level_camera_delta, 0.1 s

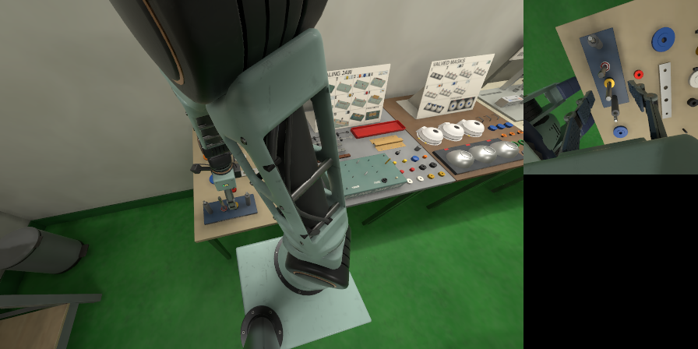R -116 590 302, 0 100 0, -23 0 97, 76. Base. Camera 704, 0 83 56, 100 0 0

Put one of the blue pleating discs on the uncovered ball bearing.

R487466520500500499500
